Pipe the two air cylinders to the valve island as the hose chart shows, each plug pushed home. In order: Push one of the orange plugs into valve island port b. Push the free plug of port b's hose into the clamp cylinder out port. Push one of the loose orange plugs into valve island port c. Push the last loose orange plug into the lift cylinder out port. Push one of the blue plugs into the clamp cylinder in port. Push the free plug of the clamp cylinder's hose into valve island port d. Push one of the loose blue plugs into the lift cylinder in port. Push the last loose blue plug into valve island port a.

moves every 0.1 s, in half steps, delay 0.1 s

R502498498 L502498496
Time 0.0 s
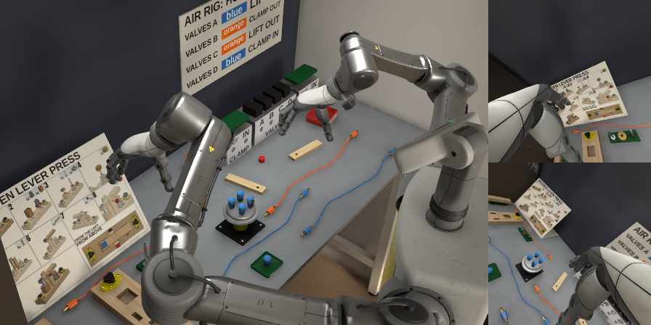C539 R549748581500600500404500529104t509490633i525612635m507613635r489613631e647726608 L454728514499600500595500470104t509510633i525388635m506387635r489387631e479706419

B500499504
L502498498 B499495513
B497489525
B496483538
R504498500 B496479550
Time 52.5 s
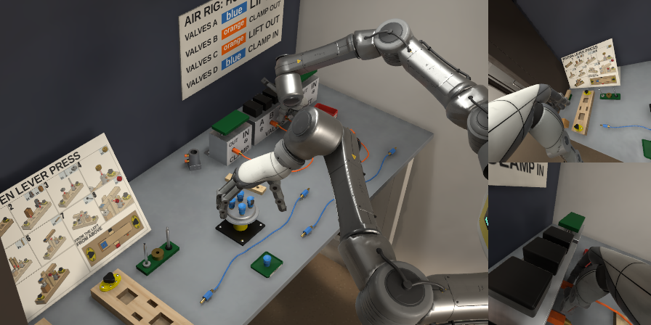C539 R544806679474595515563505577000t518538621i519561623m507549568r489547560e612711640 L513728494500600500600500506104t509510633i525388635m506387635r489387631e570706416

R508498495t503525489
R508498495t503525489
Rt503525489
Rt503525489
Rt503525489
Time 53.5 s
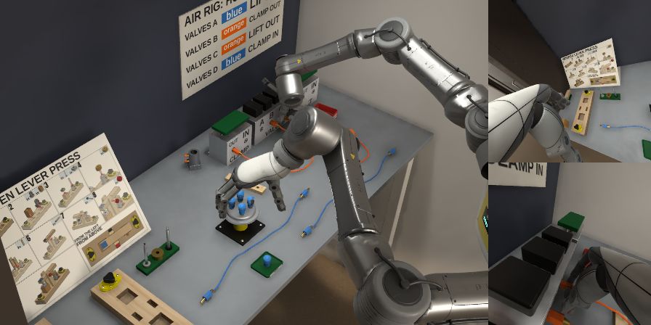C539 R544806678474595515564505577003t517536622i519563623m507549568r489547560e614710641 L512728495500600499600500506104t509510633i525388635m506387635r489387631e570706416

Rt500500499i500500499
R506496497t500498500i500502500
R519484488t499493500i499508500m500499504r500499503
R532466478500502500500t498488500i498512500m500499506r500499506
R541442471t498486500i498513500m500500506
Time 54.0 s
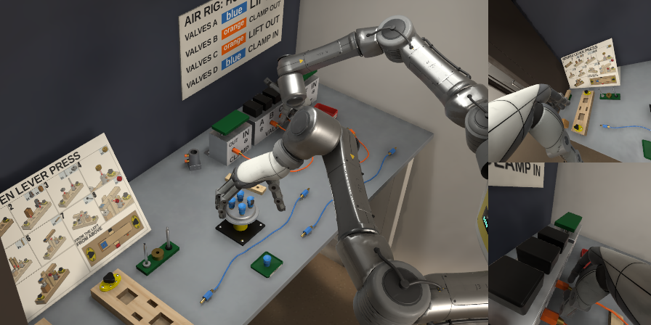C539 R548803676474595515564505577013t516530621i518570623m507548571r489546563e617707642 L512728495500600499600500506104t509510633i525388635m506387635r489387631e570706416

R549426471500504500500t498490501i498510501m500500507r500499506
R570434480500510498500t499495501m500500506r500498505
R590454492500518498500i500503500m500499505r500498504
R600474499502526496500
R605488503502530496500r500500501
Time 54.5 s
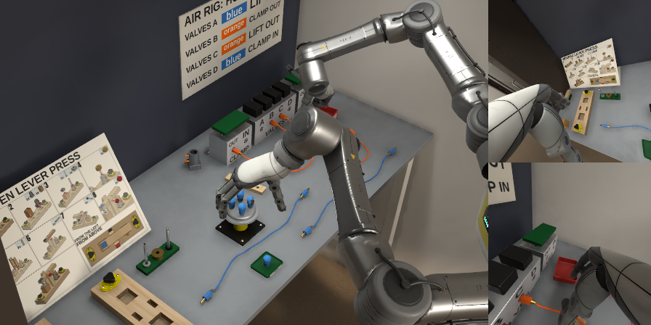C539 R568789672477595520573504568027t515520622i517581623m507547579r489543570e635698646 L512728495500600499600500506104t509510633i525388635m506387635r489387631e570706416

R607494503502534496500m500500501r500500501
R607498501500534496500
R600514499500532496500
R591534500500528496500
R566556501500520496500
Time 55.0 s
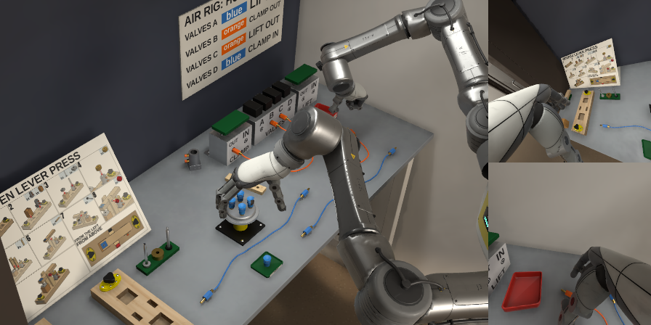C539 R594793673485595526589502545027t515520622i517581623m507547580r489543571e647695647 L512728495500600499600500506104t509510633i525388635m506387635r489387631e570706416

R542570499500512496500
R524564499
R518548500500502500500
R512524499
hold
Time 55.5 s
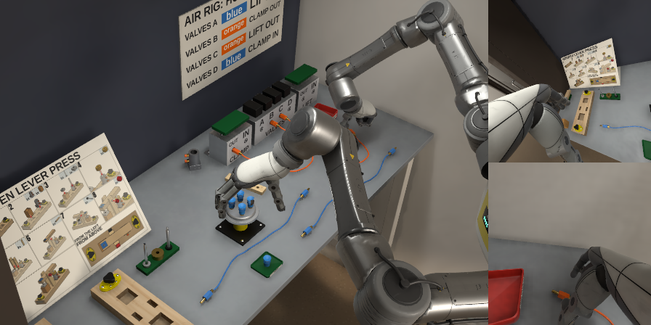C539 R601808674488596527592500540027t515520622i517581623m507547580r489543571e643699647 L512728495500600499600500506104t509510633i525388635m506387635r489387631e570706416

hold
hold
R499506494t500502500i500499500
R497516492500498500500t501505500i500495500
R499524494500496500500
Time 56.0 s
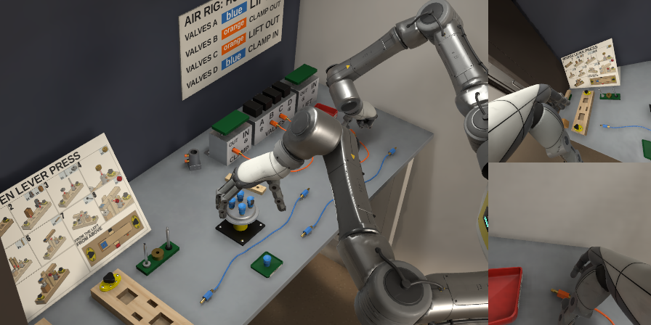C539 R601809673488596526591500540025t515522622i517580623m507547580r489543571e641700647 L512728495500600499600500506104t509510633i525388635m506387635r489387631e570706416

R500528496t501505500i501495500
R502524498t501504500i501496500
R502518498t501505500i501496500
R502510498t501505500i500496500
Rt501505500i500496500
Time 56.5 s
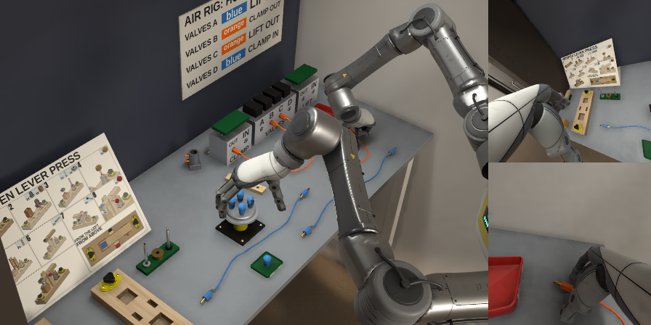C539 R601816673488596526591500541014t516530622i518572623m507547580r489543571e638703648 L512728495500600499600500506104t509510633i525388635m506387635r489387631e570706416

Rt501505500i500496500
R502498498t501505500i500496500
Rt501505500i501496500
Rt501505500i501496500
Rt501505500i501495500
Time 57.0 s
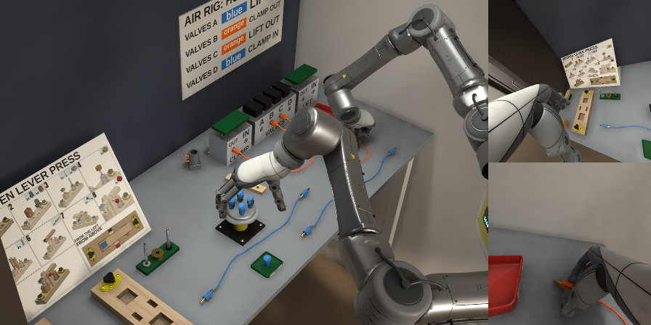C539 R601816672488596526591500541004t517537622i519567623m507547580r489543571e638703648 L512728495500600499600500506104t509510633i525388635m506387635r489387631e570706416

Rt501504500i500496500
Rt500504499i500496499
R502494498t501514494i502487493m500500497r500500497
R502474498500498500500t502523489i504478487
R498452502500496500500t503524488i505477486m500500496r500500497
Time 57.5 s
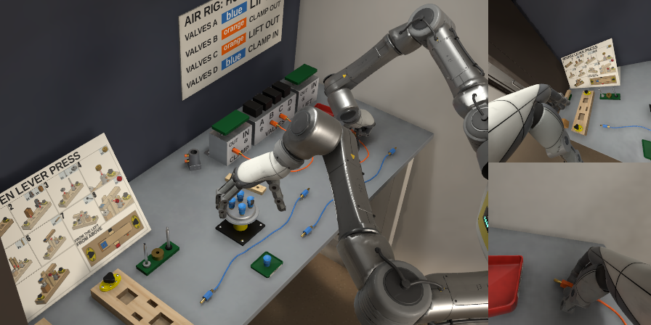C539 R600814672488596526591500542000t518540622i519564623m507547578r489544569e639702648 L512728495500600499600500506104t509510633i525388635m506387635r489387631e570706416

R484434516500484502500t502524488m500500497r500500497
R467426534498472504500t502524488i504477486m500500497r500500497
R451430550497464506500t502524489m500500497r500500497
R438442559495460507500t502524489m500500497r500500497
R431464566497462506500t502524489m500500497r500501497
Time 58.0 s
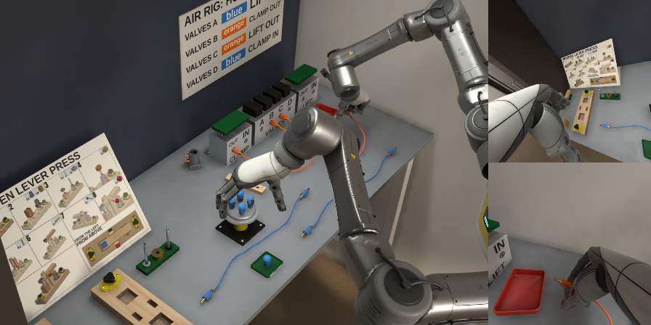C539 R590797682478596519577505564000t518541621i519564623m507547573r489544565e648695647 L512728495500600499600500506104t509510633i525388635m506387635r489387631e570706416

R429488566497466506500t502524488m500500497r500501497
R439516553498476504500t502524488m500500497r500501497
R456536537500486504500t502524488m500500497r500501498
R471540525t502524488m500501498
R482534516t502524488m500501498r500502499
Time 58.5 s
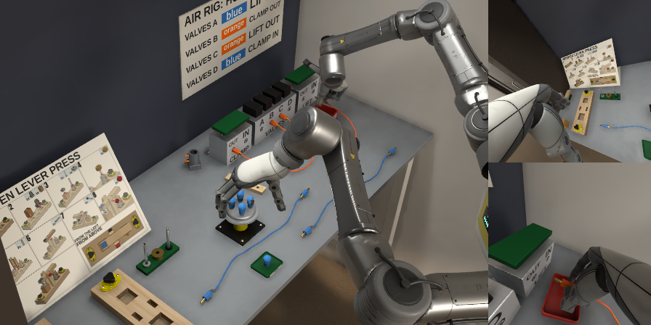C539 R575802696473596512563509577000t518541621i519564623m507547569r489545561e639701647 L512728495500600499600500506104t509510633i525388635m506387635r489387631e570706416

R493520507t502524488m500501499
R498506500500498502500t502524488
Rt502524488i505477485
Rt502524488
Rt502524489
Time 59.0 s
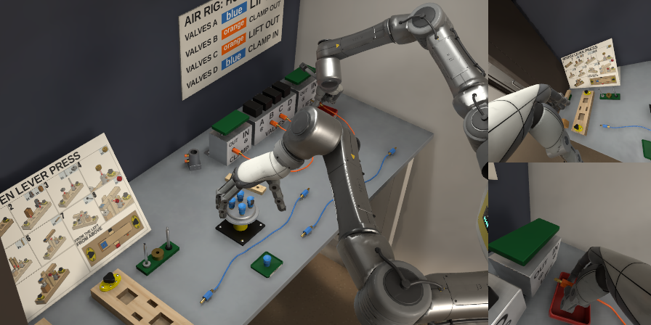C539 R573804697472595512563509577000t518541621i519564622m507548568r489547560e637703647 L512728495500600499600500506104t509510633i525388635m506387635r489387631e570706416

Rt502524489i505477486
R498498500500496498500t502524489
R488500505497486494500t502524488
R481500510495484494500t502524488
R481498512t502524488
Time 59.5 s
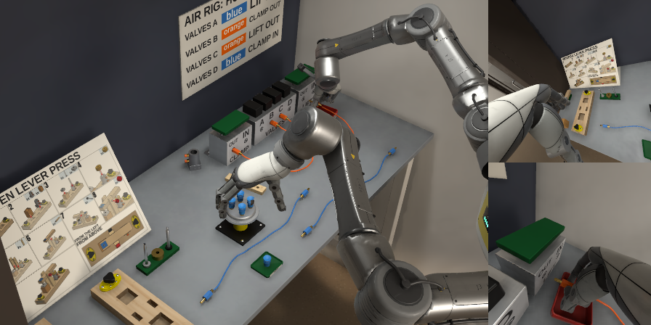C539 R571805698474596508557509582000t518541621i519564622m507548568r489547560e635704647 L512728495500600499600500506104t509510633i525388635m506387635r489387631e570706416

R487498511t502524489
R491498507500498500500t502524489
R493496507t502524489
R491496507t502524488
R493496507t502524488
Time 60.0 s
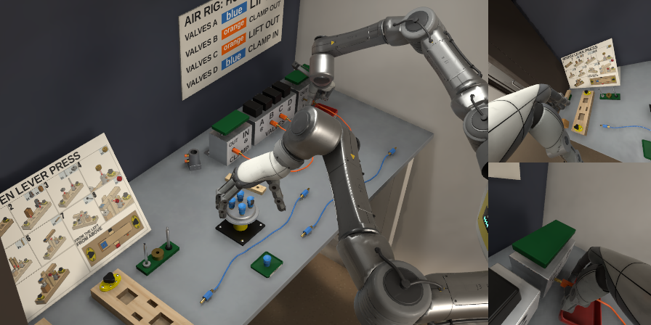C539 R567805701475597506556509582000t518541621i519564622m507548568r489547560e632706647 L512728495500600499600500506104t509510633i525388635m506387635r489387631e570706416

Rt502524488
Rt502524488
Rt502524488
Rt502524488
Rt502524489
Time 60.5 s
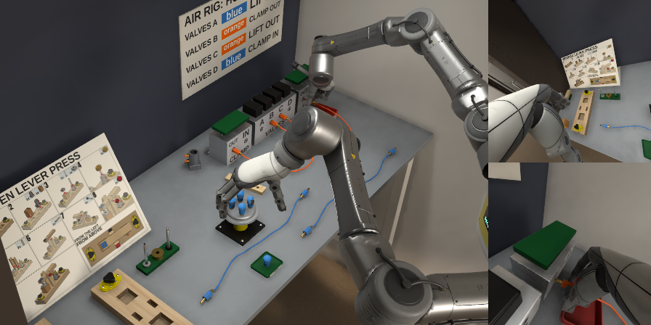C539 R567805701475597507556509583000t518541621i519564622m507548568r489547560e632706647 L512728495500600499600500506104t509510633i525388635m506387635r489387631e570706416

Rt502524489
Rt502524489
R498498500t502524488
R498498498t502524488
R500498498t501524488
R502496496t501524489
R502494498t501524489
Rt501524489
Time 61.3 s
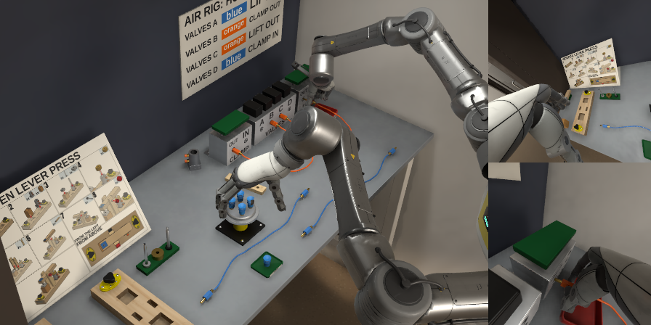C539 R567805701475596507556509583000t518541621i519564622m507548568r489547560e633706647 L512728495500600499600500506104t509510633i525388635m506387635r489387631e570706416

R504496498t501524488
R504496500t501524488
Rt501524488
R502496502t501524489
Rt501524489
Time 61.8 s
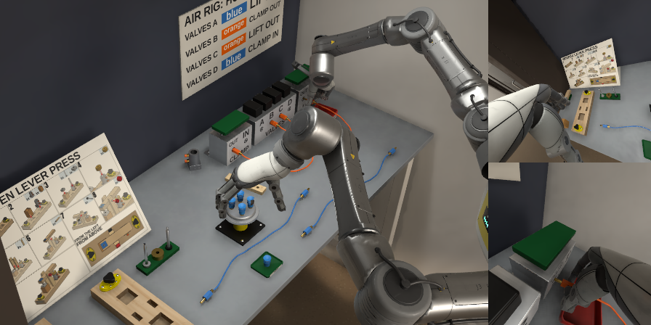C539 R568805701475596507556509583000t518541621i519564622m507548568r489547560e633706647 L512728495500600499600500506104t509510633i525388635m506387635r489387631e570706416

R500498500t501524488
R498498500t501524488
Rt501524488
R498498498t501524489
R500500498t501524489
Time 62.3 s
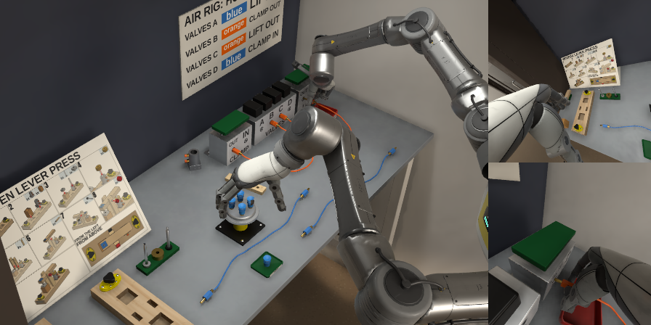C539 R568805701475596507556509582000t518541621i519564622m507548568r489547560e633706647 L512728495500600499600500506104t509510633i525388635m506387635r489387631e570706416

R502502496t501524489
Rt501524489
Rt501524489
R503498494t501524489
R504496496t501524488
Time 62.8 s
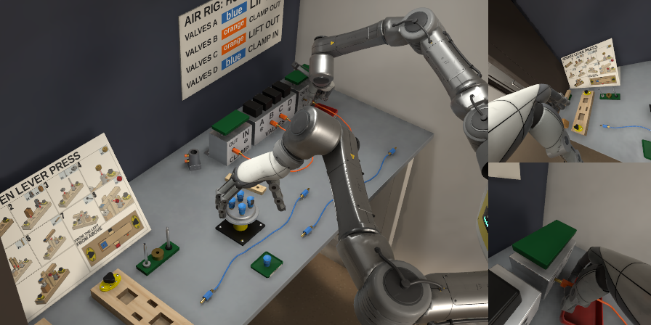C539 R567806701475596507556509583000t518541621i519564622m507548568r489547560e633706647 L512728495500600499600500506104t509510633i525388635m506387635r489387631e570706416

R502494500t501524488
R500496502t501524488
R498498500t501524489
R498496500t501524489
R498496500t501524489
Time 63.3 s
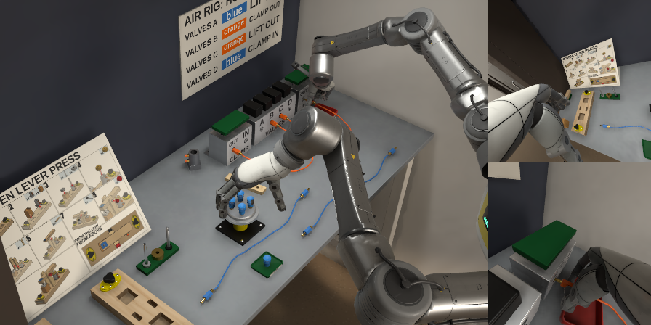C539 R567806701475597507556509582000t518541621i519564622m507548568r489547560e632706647 L512728495500600499600500506104t509510633i525388635m506387635r489387631e570706416

R498496500500500500500t501524489
R498496500498502498500t501524489
R498496500498502496500t501524488
R496496500498502496500t501524488
R496498502496502498500t501524488
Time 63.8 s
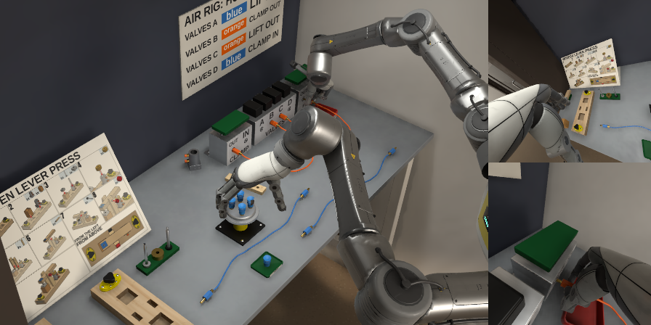C539 R567805702477597505557509582000t518541621i519564622m507548568r489547560e630708647 L512728495500600499600500506104t509510633i525388635m506387635r489387631e570706416

R496498502496502498500t501524489
R496498502t501524489
R494498503498502498500t500524489
R496498502t500524489
R498496502498502498500t500524489
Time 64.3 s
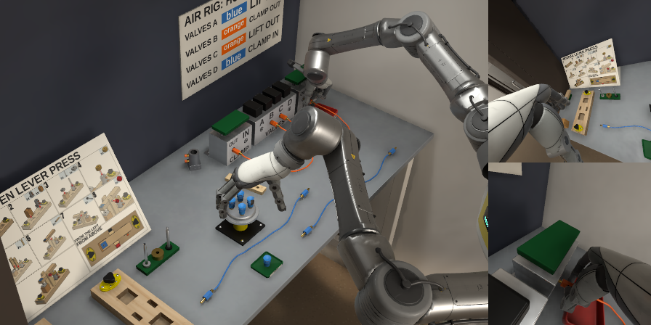C539 R566806702479598503559511580000t518541621i519564622m507548568r489547560e629709646 L512728495500600499600500506104t509510633i525388635m506387635r489387631e570706416

R496496504t500524489
Rt500524489
R496498504498502500500t500524488
R494498505t500524488
R494498505500502500500t500525488
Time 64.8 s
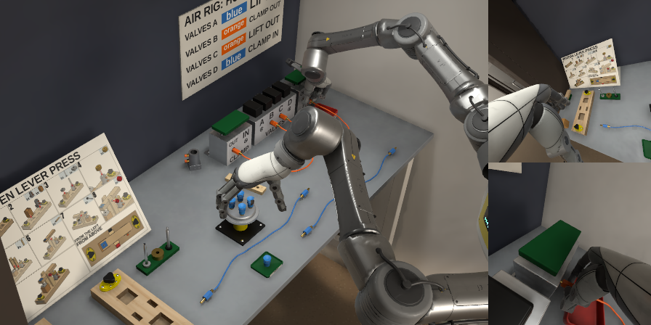C539 R566805703479598502560511579000t518541621i519563622m507548568r489547560e628710646 L512728495500600499600500506104t509510633i525388635m506387635r489387631e570706416

R495498507t500524489
R493498507t500524489
R494498505500502502500t503525488
R494498505t503525488
R495498507500502502500t503525488
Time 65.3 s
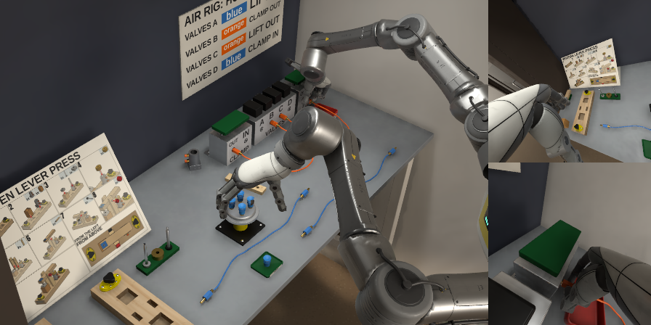C539 R565806703479598502561511578000t518541621i519563622m507548568r489547560e627710646 L512728495500600499600500506104t509510633i525388635m506387635r489387631e570706416

R494498505502502502500t503525488
Rt503525488
R496498504502500502500t503525488
R494498505502500504500t503525488
R494498505500502504500t503525488
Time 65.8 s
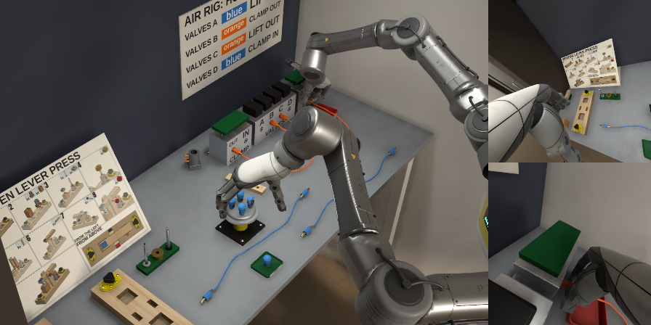C539 R565806703477597504562511578000t518541621i519563622m507548568r489547560e627710646 L512728495500600499600500506104t509510633i525388635m506387635r489387631e570706416

R494498505500502502500t503525488
R496498504502502502500t503525488
R496496504t503525488
Rt503525488
R496498504t503525488
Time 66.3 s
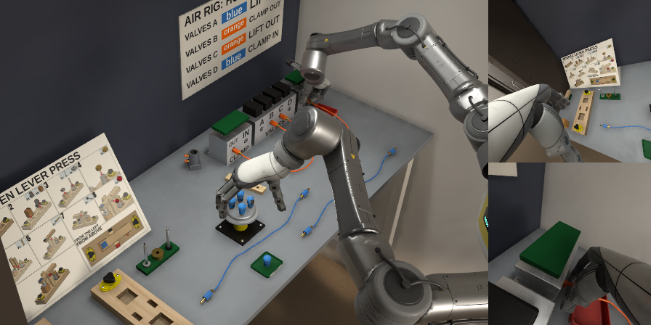C539 R564806703476597506563511577000t518541621i519563622m507548568r489547560e627710646 L512728495500600499600500506104t509510633i525388635m506387635r489387631e570706416

R496498504500502500500t503525488
R494496505t503525488
R502498500500500500500t503525488
Rt503525488
Rt503525488
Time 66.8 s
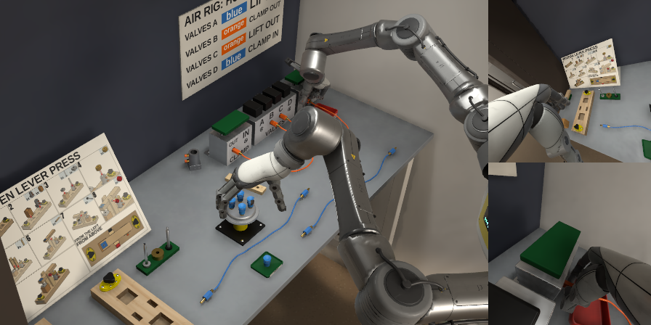C539 R564806703476597506563511577000t518541621i519563622m507548568r489547560e627710646 L512728495500600499600500506104t509510633i525388635m506387635r489387631e570706416

R500498500t503525488
Rt503525488
Rt503525488
R504498498t503525488
R508498495t503525488
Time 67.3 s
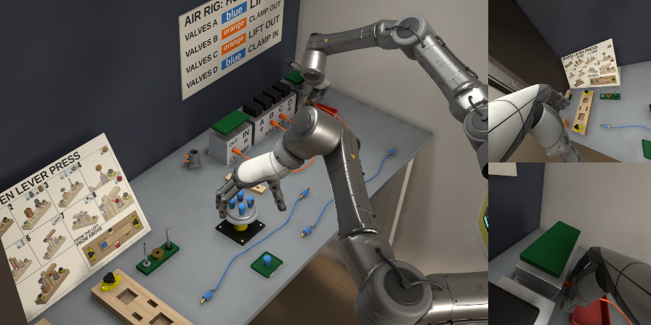C539 R564806703476597506563511577000t518541621i519563622m507548568r489547560e627710646 L512728495500600499600500506104t509510633i525388635m506387635r489387631e570706416

Rt503525488
Rt503525488
Rt503524488
Rt503524488
Rt502519492i504482490
Rt500507498i501493497
R504496498t500499500i500500501
Ri500501500
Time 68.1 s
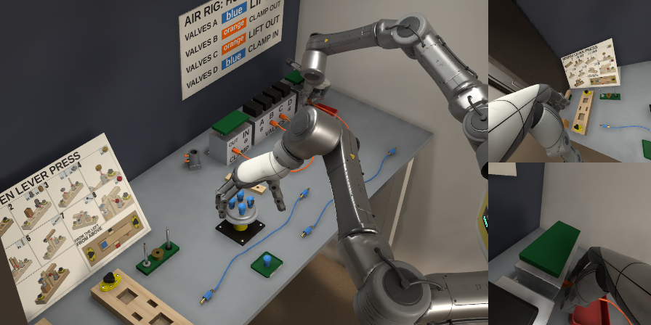C539 R564806703476597506563511577002t518539622i519565623m507548568r489547560e628710646 L512728495500600499600500506104t509510633i525388635m506387635r489387631e570706416

hold
Rt500500499i500501499
R508496495t500498499i500502499
R519482488t499492500i499507500m500499504r500499503
R530464477t498486501i499511501m500498507r500497506
R537438466500496500500t497485501i498512501m500498508r500497507
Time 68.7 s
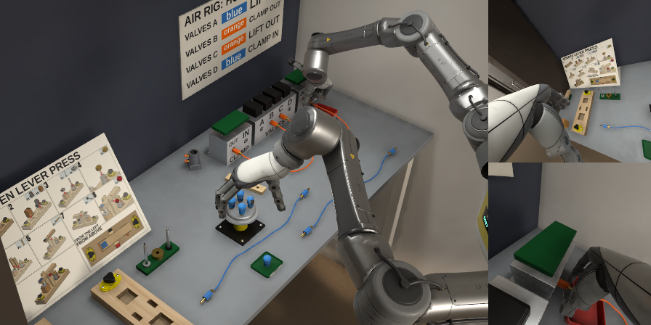C539 R567803701476597506563511577012t517531621i518572623m507547571r489545563e632706647 L512728495500600499600500506104t509510633i525388635m506387635r489387631e570706416

R533426452500488500500i499509501m500500507r500498507
R517436430502472500500m500501505r500499505
R502460409504456500500m500501504
R493480396502454500500r500500502
R490490390500460502500
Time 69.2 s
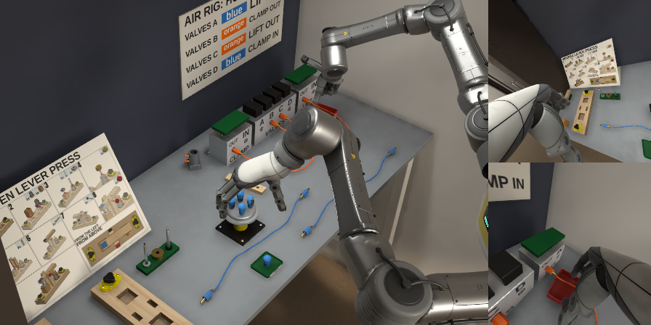C539 R570790681475597502539509592027t515521622i517581624m507547580r489543571e648695647 L512728495500600499600500506104t509510633i525388635m506387635r489387631e570706416

R488496389500466502500
R490498388500468502500
R490496388500468502500
R490496388502468502500
R488498389502468502500
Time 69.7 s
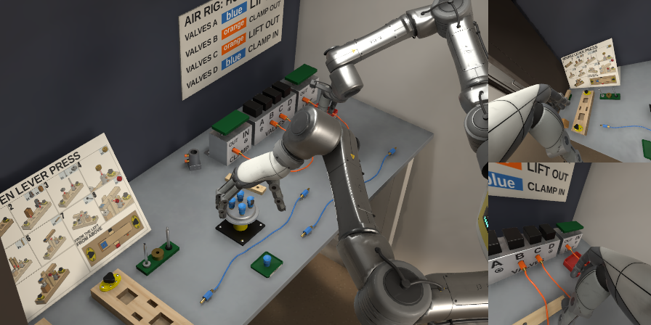C539 R567789651473596496509507599027t515521622i517581624m507547580r489543571e649693646 L512728495500600499600500506104t509510633i525388635m506387635r489387631e570706416

R488500389500468502500
R488500391500468500500
R488498391500468502500
R490500390500468502500
R490500390502468502500e445516494
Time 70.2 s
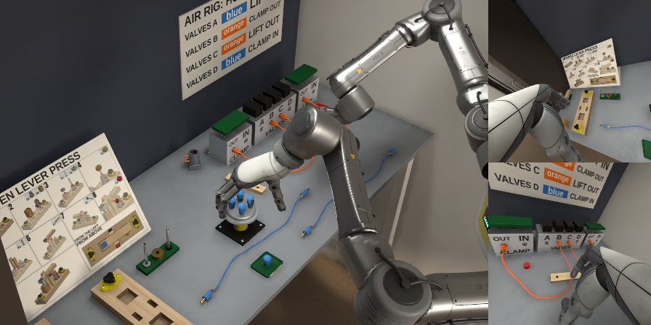C539 R562789622474596489479505598027t515521622i517581624m507547580r489543571e641696646 L512728495500600499600500506104t509510633i525388635m506387635r489387631e570706416

R490500390502468502500
R488496389502468502500
R490498388500470502500
R488498389500468502500
R490498388502468502500
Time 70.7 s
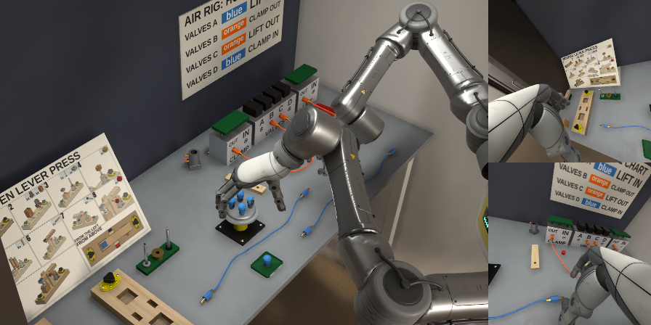C539 R559789592477596484452503587027t515521622i517581624m507547580r489543571e623702643 L512728495500600499600500506104t509510633i525388635m506387635r489387631e570706416

R488500391502468502500
R489514395500468502500e416530463
R490532407500470502500e419536458
R494554428500476502500
R497568454500480502500
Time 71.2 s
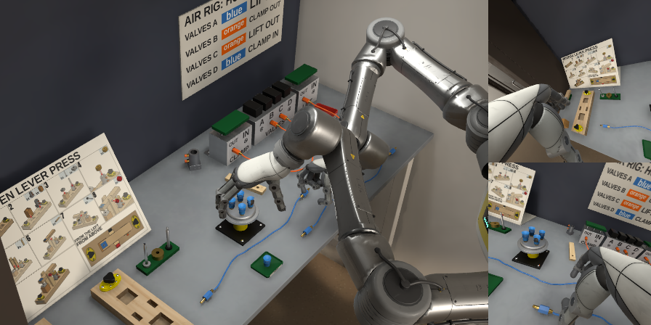C539 R555796566480596480430501571027t515521622i517581624m507547580r489543571e601711634 L512728495500600499600500506104t509510633i525388635m506387635r489387631e570706416

R501566474498486502500
R503550488498492502500
R503526494500496502500
hold
hold
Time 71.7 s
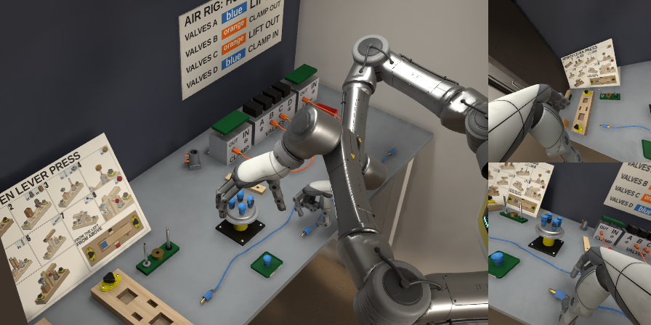C539 R555807562481596478424500565027t515521622i517581624m507547580r489543571e597719631 L512728495500600499600500506104t509510633i525388635m506387635r489387631e570706416

hold
R504508496500498500500t500501501i500498500
R503518494t501505501i501495500
R503526494500498500500t501505500
R504528496t501505500i501495500
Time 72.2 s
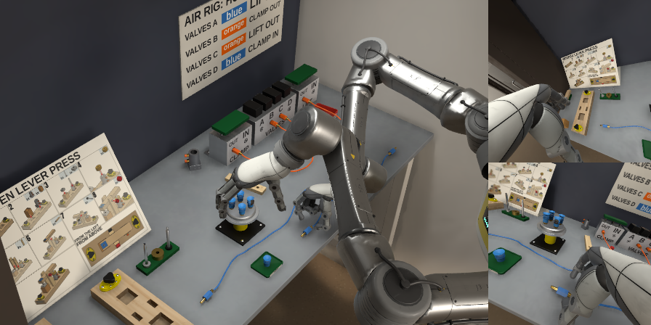C539 R555812561481596478423500564021t515525622i518576624m507547580r489543571e596722631 L512728495500600499600500506104t509510633i525388635m506387635r489387631e570706416

R504526498t501505500i500495500
R504520498t501505500i500495500
R502510498t501505500i500495500
Rt501505500i501495500
R502500500t501505500i501495500
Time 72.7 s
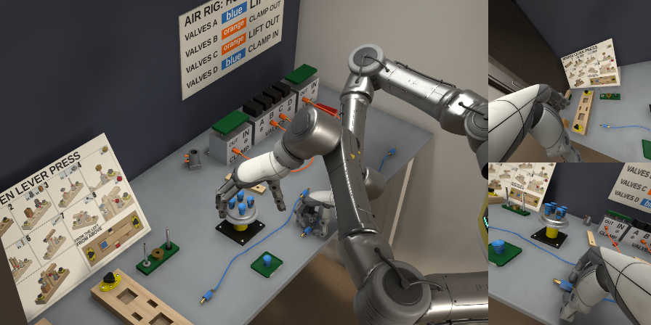C539 R555816561481596478423500564011t517531622i518570624m507547580r489543571e596726630 L512728495500600499600500506104t509510633i525388635m506387635r489387631e570706416

Rt501505500i501495500
Rt501505500i500495500
Rt501505500i500495500
Rt501505500i500495500
Rt500505498i501495497
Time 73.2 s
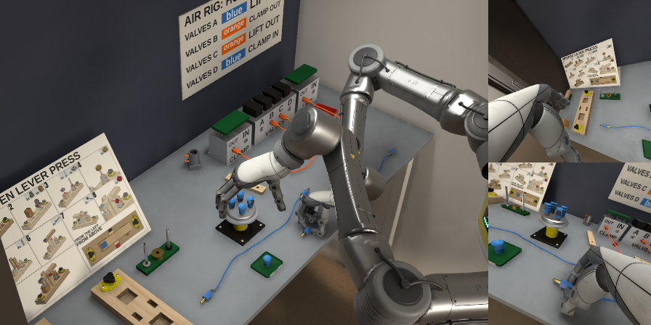C539 R555816561481596478423500564002t517538623i519564625m507547580r489543571e596726630 L512728495500600499600500506104t509510633i525388635m506387635r489387631e570706416

Rt501515493i503485491m500500497r500500497
R502494498t503523489i505478485
R502474500t502522490i504479487m500500496r500500497
R500452504500506500500t502524489i505477486m500500497r500500497
R494436521500522500500t502524489m500500497r500500497e504458504
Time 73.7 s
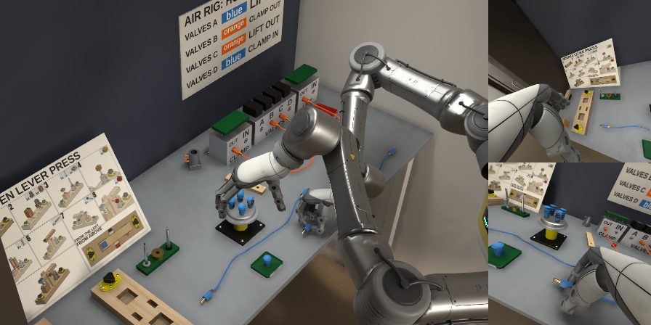C539 R555811562481596478425500566000t518540621i520563623m507547576r489543568e597722631 L512728495500600499600500506104t509510633i525388635m506387635r489387631e570706416

R488432539498540498500t502524489m500500497r500500497
R480440556498552498500t502524489m500500497r500501497
R475454569498558498500t502524489m500500497r500501497
R470464580498560498500t502524489m500500497r500501497
R465472588498558498500t502524489m500500497r500501497
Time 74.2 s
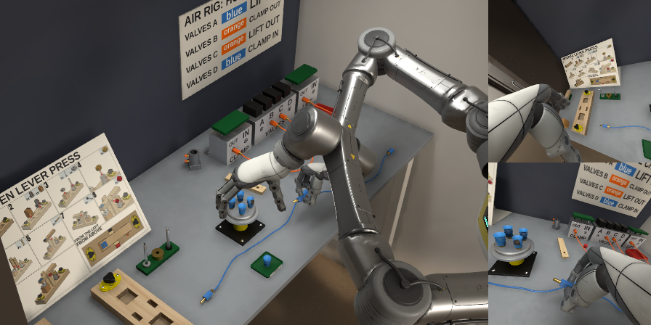C539 R549797578474595486462503592000t518540621i519562623m507547571r489544563e601714634 L512728495500600499600500506104t509510633i525388635m506387635r489387631e570706416

R464480594498558500500t502524489m500500497
R464488598498558500500t502524489m500501498r500501499
R463494601498556500500t502524489i505476485r500502499
R463498601498554500500t502524489m500501499
R463498603498554500500t502524489
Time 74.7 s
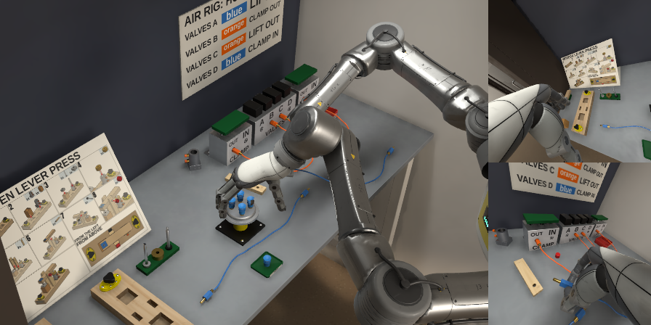C539 R539795606470595498514506599000t518540621i519562623m507548568r489547560e606712637 L512728495500600499600500506104t509510633i525388635m506387635r489387631e570706416

R465500600498554500500t502524489e491506495
R464502596498554502500t502524489
R462506591500550502500t502524489
R464522572500538500500t502524489
R465536550500524502500t502524489
